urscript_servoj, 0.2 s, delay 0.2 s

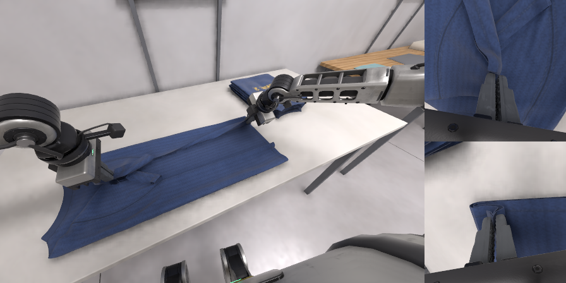R joints 101 58 -116 99 -107 47 -48, 549 -288 38, 50 8 -86, -85 -13 -50, 5. L joints 110 55 -114 128 -96 76 -8, 377 201 73, 18 3 -98, -97 -15 -18, 3. Torso joints 329. Base. Head -14 46. Camera 118 -20 403, 68 -17 -72, -25 -97 0
servoj([1.7584, 1.0091, -2.0307, 1.7358, -1.8750, 0.8287, -0.8434]) # right
rq_move(244) # right
servoj([1.9263, 0.9539, -1.9878, 2.2416, -1.6701, 1.3210, -0.1348]) # left
rq_move(248) # left
set_torso([0.329])
set_base([0.000, 0.000, 0.0000])
set_head([-0.2479, 0.7996])

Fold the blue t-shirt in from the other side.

servoj([1.7253, 1.0563, -2.0356, 1.8013, -2.0349, 0.7605, -0.7348]) # right
rq_move(241) # right
servoj([1.8667, 0.9627, -2.0261, 2.3353, -1.7988, 1.2927, -0.0197]) # left
rq_move(255) # left
set_head([-0.2475, 0.7972])
